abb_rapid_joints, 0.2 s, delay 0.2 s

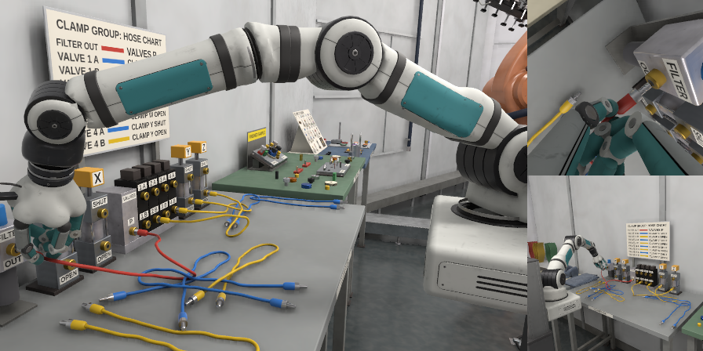R joints -37 56 51 -22 59 128, 731 407 129, 40 -10 -91, 10 -98 15, 16, tips 0 -8 148, -20 7 93, 16 22 147, -8 11 149, 12 4 124. Torso joints 670. Base. Camera 159 806 393, 40 -89 -22, -91 -41 1
MoveAbsJ [-37.0,56.1,51.0,-21.9,58.9,128.4], vmax, fine, tool0;
g_MoveTo 16.1;
Set_thumb [0.0,-8.3,148.1];
Set_index [-19.9,6.8,93.1];
Set_middle [15.6,21.5,146.6];
Set_ring [-7.7,10.8,148.6];
Set_little [12.4,3.8,124.4];
Set_torso [670.4];
Set_base [0.0,0.0,0.0];

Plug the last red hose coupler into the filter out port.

MoveAbsJ [-37.0,56.6,50.1,-21.8,59.3,128.3], vmax, fine, tool0;
g_MoveTo 1.3;
Set_thumb [0.0,-6.3,146.1];
Set_index [-20.0,6.7,93.9];
Set_middle [15.8,21.2,146.3];
Set_ring [-3.8,5.3,144.9];
Set_little [12.7,3.6,124.0];
Set_base [-0.1,0.2,0.0];
